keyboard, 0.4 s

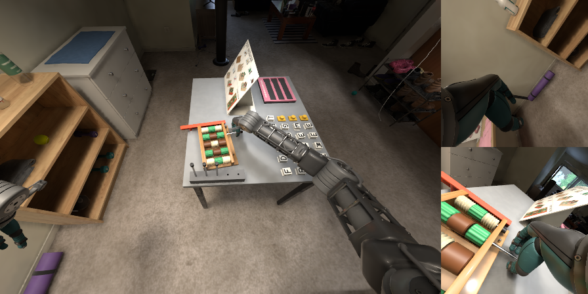R 88 658 521, -1 100 0, -19 0 98, 24, tips 15 27 124, 24 66 126, 7 66 125, -10 40 66. L -604 510 -9, 2 87 -49, 100 2 7, 21, tips 15 -21 124, 15 -72 125, 7 -44 74, -10 -41 66. Base. Head -20 57. Camera 695, 0 84 54, 100 0 0

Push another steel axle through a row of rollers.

R> d40 r1 w8 L> x1
